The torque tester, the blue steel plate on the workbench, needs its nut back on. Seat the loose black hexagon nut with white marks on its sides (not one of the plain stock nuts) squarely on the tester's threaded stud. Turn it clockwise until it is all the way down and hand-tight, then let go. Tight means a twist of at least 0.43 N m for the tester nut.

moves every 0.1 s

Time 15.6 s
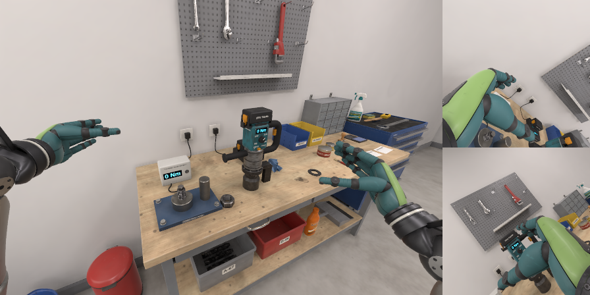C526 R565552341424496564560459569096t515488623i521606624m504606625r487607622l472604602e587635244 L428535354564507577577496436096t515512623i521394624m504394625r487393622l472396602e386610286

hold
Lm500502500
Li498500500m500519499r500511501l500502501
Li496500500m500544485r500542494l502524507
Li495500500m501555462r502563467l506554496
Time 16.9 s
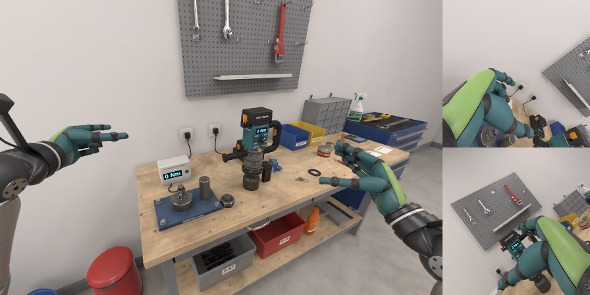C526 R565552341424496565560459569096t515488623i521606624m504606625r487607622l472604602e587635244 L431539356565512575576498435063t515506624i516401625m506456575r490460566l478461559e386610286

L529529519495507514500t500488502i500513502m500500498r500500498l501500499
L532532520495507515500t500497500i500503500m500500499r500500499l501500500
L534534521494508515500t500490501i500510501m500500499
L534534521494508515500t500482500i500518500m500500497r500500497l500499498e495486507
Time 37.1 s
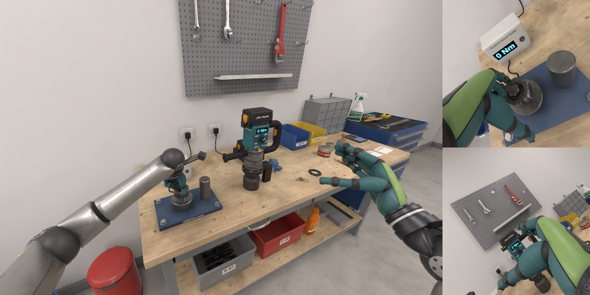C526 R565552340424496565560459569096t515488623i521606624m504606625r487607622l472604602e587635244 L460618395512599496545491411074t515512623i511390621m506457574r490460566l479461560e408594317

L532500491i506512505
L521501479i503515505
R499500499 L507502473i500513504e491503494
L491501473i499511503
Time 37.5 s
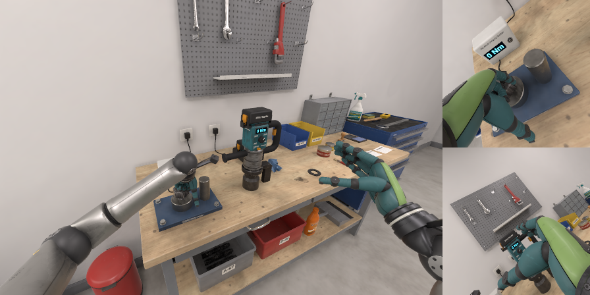C526 R565552341424496564560459569096t515488623i521606624m504606625r487607622l472604602e587635244 L470618390512599496543491410070t515512623i519398625m506457574r490460566l479461560e410596318

L480501476i497507501
L470501485i496502500
L467501497i496496499
L471501510i497493498
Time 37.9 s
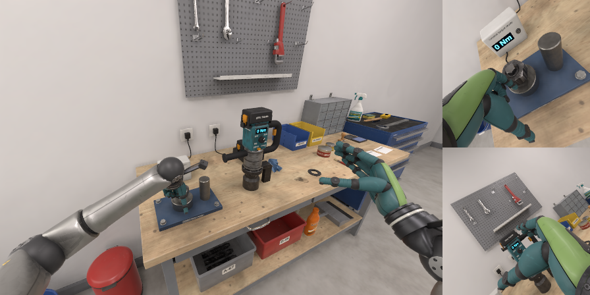C526 R565552340424496564560459569096t515488623i521606624m504606625r487607622l472604602e587635244 L461619381512599496543492410063t515512623i518412628m506457574r490460566l479461560e399595312

R500500501 L479502520i497491498
L492502527i499488497
L507501530i501487498
L522501525i503491498
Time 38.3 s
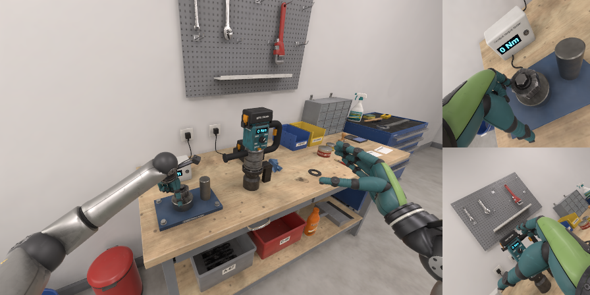C526 R565552341424496565560459569096t515488623i521606624m504606625r487607622l472604602e587635245 L454619390511599496544491411067t515512623i511404625m506457574r490460566l479461560e402594314

L532500517
L536500504i506506502
L532500491i506512505e515501507
L520501479i503515505
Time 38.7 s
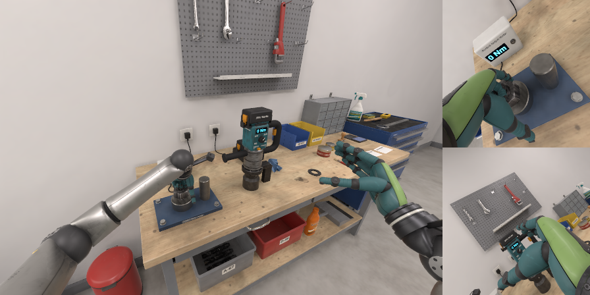C526 R565552340424496565560459569096t515488623i521606624m504606625r487607622l472604602e587635244 L467619394512599496544491410073t515512623i518392622m506457574r490460566l479461560e411595319

L507501474i500514504
L492501472i499513503
L480501476
L470501486i497503501
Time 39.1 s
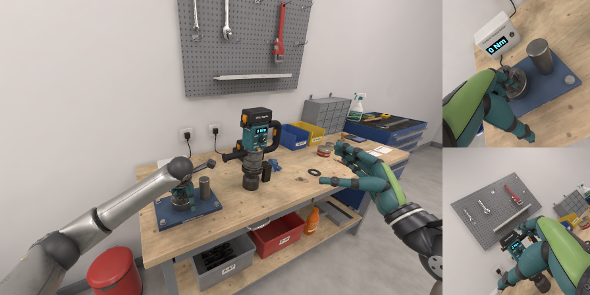C526 R565552341424496564560459569096t515488623i521606624m504606625r487607622l472604602e587635244 L467619384512599496543492410065t515512623i520408627m506457574r490460566l479461560e405597315

L467501497i497499500
L470501509i497495499
L479501520i496493498
L492502527i497489498
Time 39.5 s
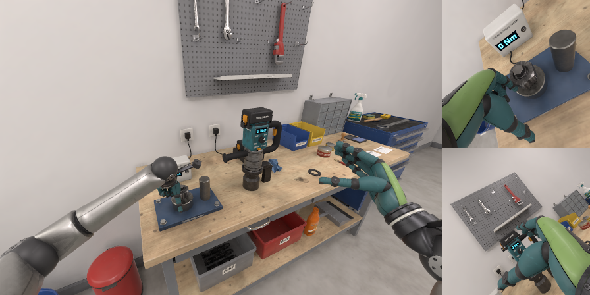C526 R565552341424496564560459569096t515488623i521606624m504606625r487607622l472604602e587635245 L455620385511599496544491410061t515512623i515416628m506457574r490460566l479461560e398595311

L507502530i499486497
L522501526i501488498
L533501517i503496499
R501500500 L536500503i505505502e523500513
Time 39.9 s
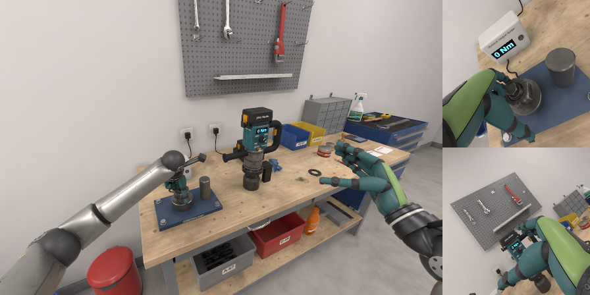C526 R565552340424496565560459569096t515488623i521606624m504606625r487607622l472604602e587635244 L460620395512599496545491411073t515512623i511391621m506457574r490460566l479461560e408595317

L533502490i505511504
L523502479i504516506
L508502473i500516505
R499500499 L491501472i499513503
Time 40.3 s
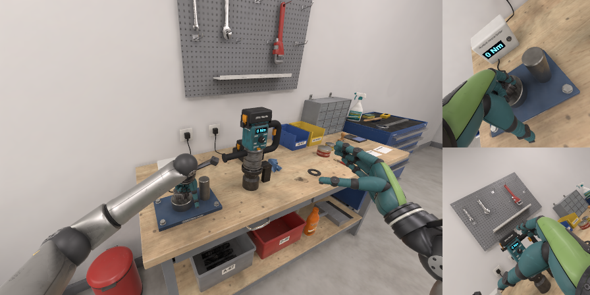C526 R565552341424496564560459569096t515488623i521606624m504606625r487607622l472604602e587635244 L470620388512599496543492410069t515512623i519401626m506457574r490460566l479461560e410597317

R500500499 L479501476
L470501486
L470501494i498497500
L481501500i498493499
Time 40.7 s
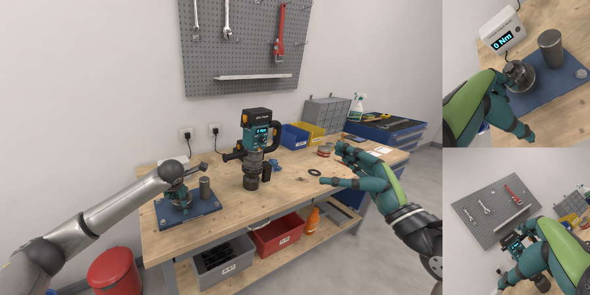C526 R565552340424496564560459569096t515488623i521606624m504606625r487607622l472604602e587635244 L460621381512599496543492410064t515512623i518410627m506457574r490460566l479461560e400597311

R500500501 Li497491498
Li498489497
L499500500i498487496
Li499486496
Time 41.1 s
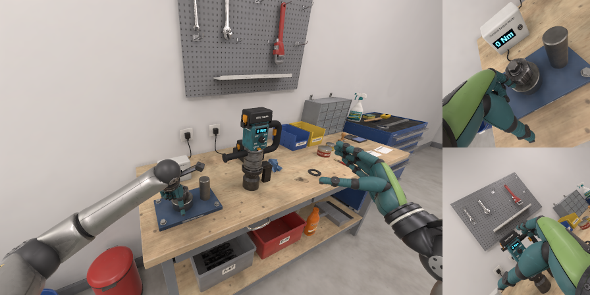C526 R565552341424496564560459569096t515488623i521606624m504606625r487607622l472604602e587635245 L458621381512599496543491410067t515512623i514404626m506457574r490460566l479461560e399596310

R500500500 Li500487496
L495500510
L487500524i503492497
L491499538i504492498
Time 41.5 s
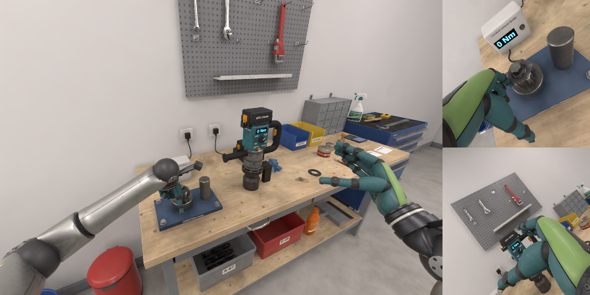C526 R565552341424496565560459569096t515488623i521606624m504606625r487607622l472604602e587635245 L455621385511599495544491411069t515512623i511399624m506457574r490460566l479461560e399596311

L507497546i505494499
L519495539i506500501e532493522
L521494524i504504502e526493517
L520497508i500502501e518498510
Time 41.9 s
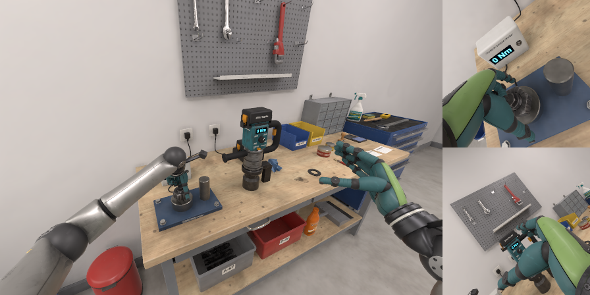C526 R565552341424496565560459569096t515488623i521606624m504606625r487607622l472604602e587635244 L460619400512599495544491410072t515512623i518395623m506457574r490460566l479461560e410593319

L522504492i498500500e510505503
L521507476e501509496
L515506461e490511490
L501503458e481508486
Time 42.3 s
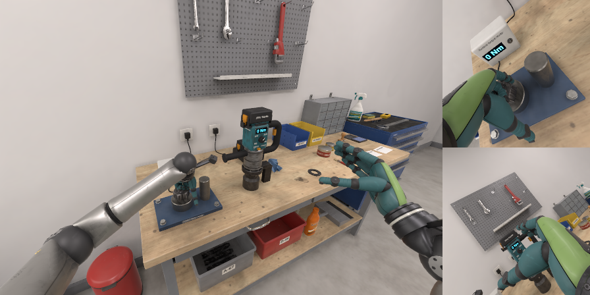C526 R565552341424496564560459569096t515488623i521606624m504606625r487607622l472604602e587635244 L469621391512599497543492410074t515512623i519390622m506457574r490460566l479461560e411596318

L484502466e473503484
L468502480i492504501
L459502495i490498499
R499500501 L464502511i491490496
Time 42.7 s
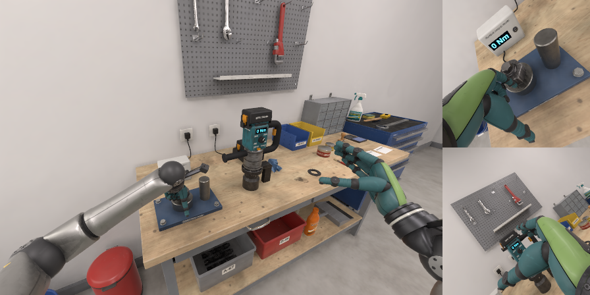C526 R565552341424496564560459569096t515488623i521606624m504606625r487607622l472604602e587635245 L460622381512599496542492410065t515512623i516409627m506457574r490460566l479461560e399597311

L478501524i495483495
L492498534i499485494
R500501500 L503496539i501487495
R500501501 L516493536500500500500i502491496
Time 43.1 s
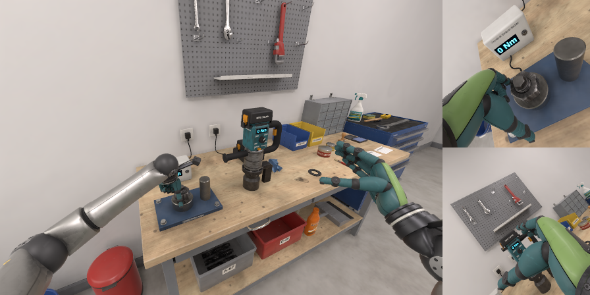C526 R565552340424496565560459569096t515488623i521606624m504606625r487607622l472604602e587635244 L455621394512599496544491411072t515512623i510393623m506457574r490460566l479461560e403595314

L529490525i503494498
L535494510i503500500
L534505494i503502501
L523510480i502503501e504507498
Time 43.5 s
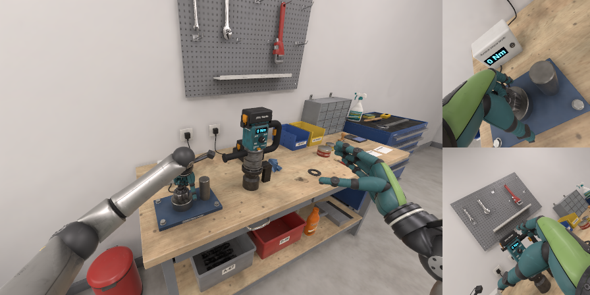C526 R565552341424496565560459569096t515488623i521606624m504606625r487607622l472604602e587635244 L466619399512599496544491411073t515512623i514393623m506457574r490460566l479461560e415595320

L510508469
L494504465
L482502467
L470501477i497495498
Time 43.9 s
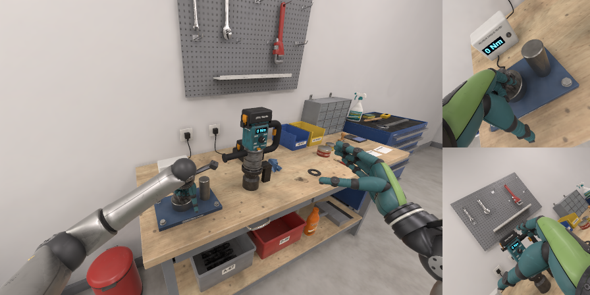C526 R565552341424496564560459569096t515488623i521606624m504606625r487607622l472604602e587635244 L468622384512599496543492410069t515512623i521401626m506457574r490460566l479461560e407598315

L460501490i496492497
R499500500 L463501509i496486495
L474500528i495481493
L489497539i498479492
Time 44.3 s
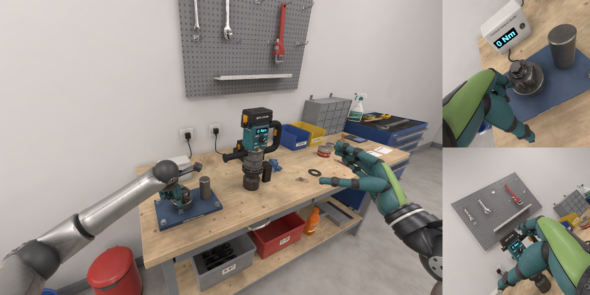C526 R565552340424496564560459569096t515488623i521606624m504606625r487607622l472604602e587635245 L455623386511599496544491411068t515512623i512402626m506457574r490460566l479461560e399597311

L501493543i501482493
R500500501 L515492534i503489496e527492521
L531490520i503498500
R500500500 L540495505i502505503
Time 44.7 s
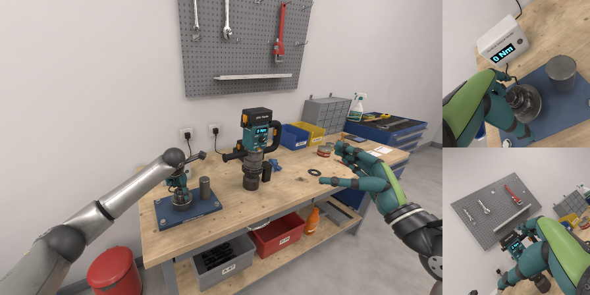C526 R565552341424496565560459569096t515488623i521606624m504606625r487607622l472604602e587635244 L461619399512599495544491411076t515512623i514386620m506457574r490460566l479461560e410594319

L539505491i502508504
L524510478
L504509467i500502501
L486505465
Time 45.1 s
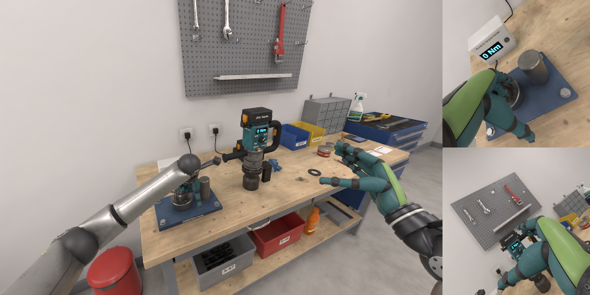C526 R565552340424496564560459569096t515488623i521606624m504606625r487607622l472604602e587635244 L471622390512599496544491411072t515512623i516394624m506457574r490460566l479461560e413598318

R499500500 L476502470e466501482
L466501480e465495482
L458501496i492496498
R499500501 L464501513i493488496
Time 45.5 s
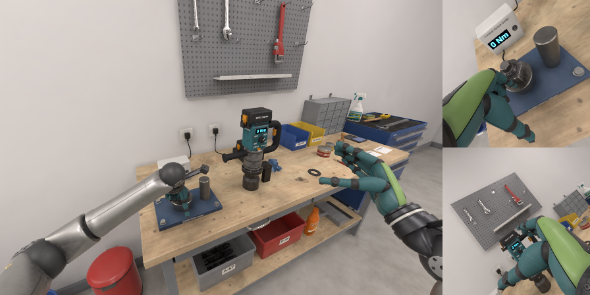C526 R565552341424496564560459569096t515488623i521606624m504606625r487607622l472604602e587635245 L462623381512599496542491410066t515512623i518407627m506457574r490460566l479461560e400597311

L478500527i496482494
L493497536i500482494
R500500501 L502494541i502487495
R500500501 L515492534i503491497
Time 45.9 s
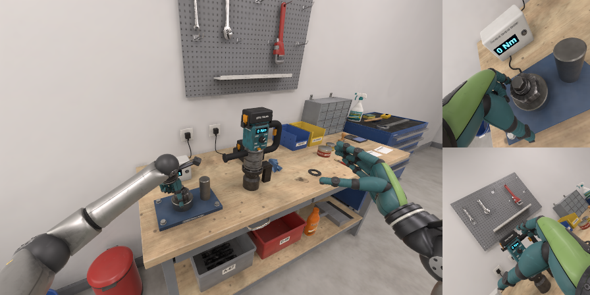C526 R565552341424496565560459569096t515488623i521606624m504606625r487607622l472604602e587635244 L455622394512599496544491411074t515512623i512391622m506457574r490460566l479461560e403596314

R500500500 L531490520i503499500
L540495504i502504502
L540506491
L523510479i501504502e504508498
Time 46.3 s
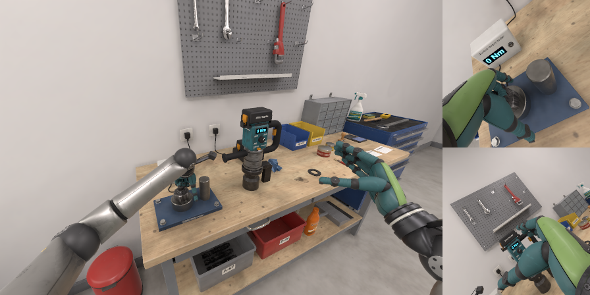C526 R565552341424496565560459569096t515488623i521606624m504606625r487607622l472604602e587635244 L469621397512599496544491411073t515512623i515392623m506457574r490460566l479461560e416596320

L504508468e484507489
L487505465
L476503468
L466501480i495500500
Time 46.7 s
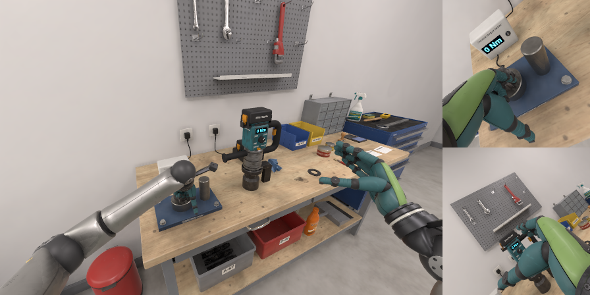C526 R565552341424496564560459569096t515488623i521606624m504606625r487607622l472604602e587635244 L469623385512599497542492410072t515512623i522395625m506457574r490460566l479461560e406599314

L458501496i491496498
R499500501 L465501505i493488496
L483499507i496482494
Li499485494
